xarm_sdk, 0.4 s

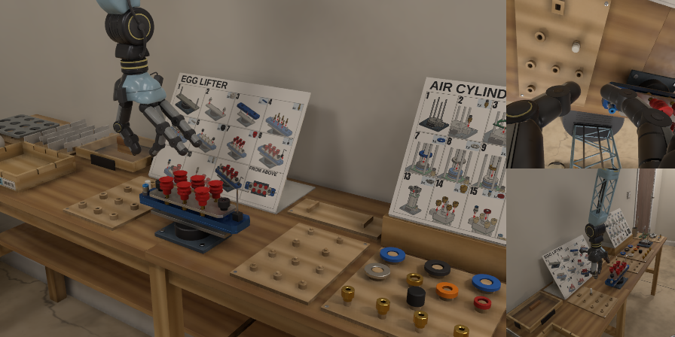R 667 180 938, 1 -5 -100, 12 -99 5, 25, tips 0 -25 176, 30 125 157, 0 23 178, -30 125 157. Base. Camera -279 -722 1381, 79 50 -36, 53 -85 -1
arm.set_servo_cartesian([666.9, 180.2, 938.2, 177.0, 0.1, 7.1])
arm.set_gripper_position(137)
arm.move_thumb(0.0, -25.0, 175.9)
arm.move_index(30.3, 124.7, 156.9)
arm.move_middle(0.0, 22.9, 177.9)
arm.move_ring(-30.3, 124.8, 156.8)
base.move(0.0, 0.0, 0.0)

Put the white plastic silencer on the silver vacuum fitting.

arm.set_servo_cartesian([682.5, 192.2, 919.4, 177.3, -0.1, 22.9])
arm.set_gripper_position(146)
arm.move_thumb(0.0, -25.1, 175.8)
arm.move_index(30.3, 124.9, 157.3)
arm.move_middle(0.0, 23.9, 177.9)
arm.move_ring(-30.3, 124.7, 156.9)
